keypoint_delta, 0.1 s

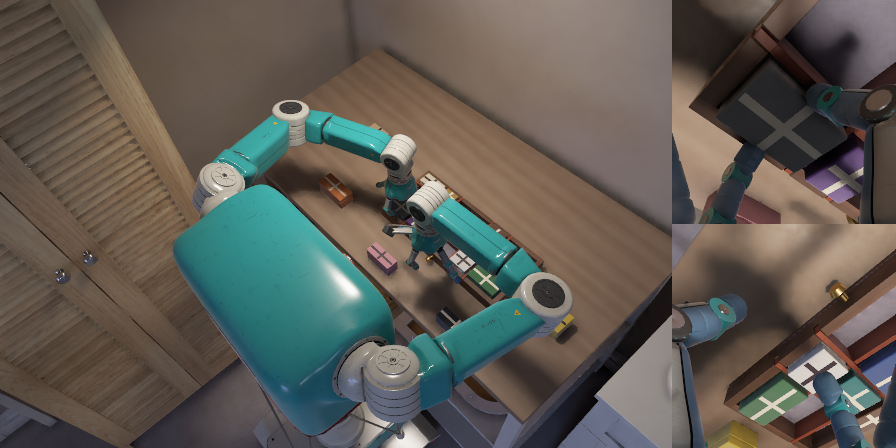R 70 1135 667, 0 100 0, 77 0 63, 60, tips 0 -37 123, 95 0 110, 0 36 123, -95 0 110. L 19 1211 872, 0 100 0, 78 0 62, 40, tips 0 26 123, 92 0 112, 0 -27 123, -92 0 112. Base. Camera 1261, -11 82 56, 99 13 0

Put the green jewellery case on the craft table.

R537511493501500499501500499t500500500i502500498m500500500r499500499 L500496500488500490511500508t500488496i494500504m500516494r506500504 B500500500
